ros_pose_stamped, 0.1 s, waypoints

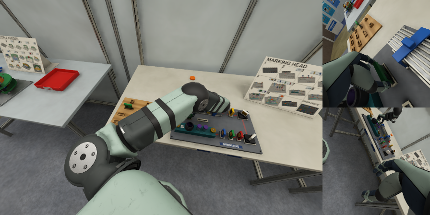R 320 -486 182, 0 0 -100, 57 82 0, 51, tips 12 8 104, 20 71 105, 5 71 105, -8 34 56. L 531 183 53, 7 -5 -100, 54 -84 8, 31, tips 15 -10 105, 14 -70 106, 5 -37 53, -8 -36 47. Base. Head 40 52. Camera 109 44 654, 47 40 -78, 64 -76 0
right_pose: {position: {x: 0.3202, y: -0.4859, z: 0.1823}, orientation: {x: 0.302, y: 0.953, z: 0.002, w: 0.002}}
right_gripper: {position: 0.0506}
right_thumb: {thumb_x: 0.0123, thumb_y: 0.0076, thumb_z: 0.1044}
right_index: {index_x: 0.0201, index_y: 0.0708, index_z: 0.1053}
right_middle: {middle_x: 0.0050, middle_y: 0.0709, middle_z: 0.1053}
right_ring: {ring_x: -0.0082, ring_y: 0.0339, ring_z: 0.0556}
left_pose: {position: {x: 0.5306, y: 0.1833, z: 0.0534}, orientation: {x: 0.958, y: 0.282, z: 0.027, w: 0.035}}
left_gripper: {position: 0.0310}
left_thumb: {thumb_x: 0.0148, thumb_y: -0.0103, thumb_z: 0.1045}
left_index: {index_x: 0.0145, index_y: -0.0704, index_z: 0.1055}
left_middle: {middle_x: 0.0053, middle_y: -0.0373, middle_z: 0.0529}
left_ring: {ring_x: -0.0083, ring_y: -0.0361, ring_z: 0.0474}
base: {forward: 0.0000, left: 0.0000, turn_left: 0.000}
head: {pan: 0.700, tilt: 0.901}

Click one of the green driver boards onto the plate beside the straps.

right_pose: {position: {x: 0.3220, y: -0.4848, z: 0.1824}, orientation: {x: 0.301, y: 0.953, z: 0.000, w: 0.001}}
right_gripper: {position: 0.0505}
right_thumb: {thumb_x: 0.0124, thumb_y: 0.0068, thumb_z: 0.1045}
right_index: {index_x: 0.0202, index_y: 0.0709, index_z: 0.1053}
right_middle: {middle_x: 0.0050, middle_y: 0.0711, middle_z: 0.1053}
right_ring: {ring_x: -0.0082, ring_y: 0.0338, ring_z: 0.0557}
left_pose: {position: {x: 0.5321, y: 0.1855, z: 0.0528}, orientation: {x: 0.960, y: 0.277, z: 0.021, w: 0.032}}
left_gripper: {position: 0.0171}
left_thumb: {thumb_x: 0.0166, thumb_y: -0.0469, thumb_z: 0.0934}
left_index: {index_x: 0.0168, index_y: -0.0364, index_z: 0.0967}
left_middle: {middle_x: 0.0054, middle_y: -0.0373, middle_z: 0.0528}
left_ring: {ring_x: -0.0082, ring_y: -0.0352, ring_z: 0.0473}
base: {forward: -0.0006, left: -0.0002, turn_left: 0.000}
head: {pan: 0.695, tilt: 0.900}
